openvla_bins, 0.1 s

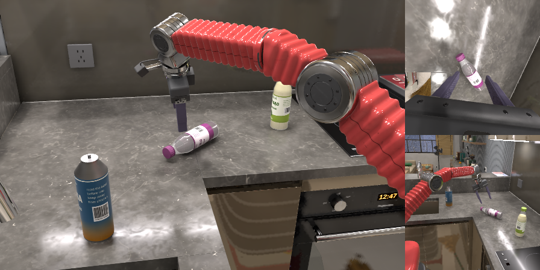R -63 -54 1140, 2 63 77, -19 -76 62, 79. Camera 1479, 1 -89 -45

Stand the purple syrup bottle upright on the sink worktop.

128 129 128 130 126 115 158
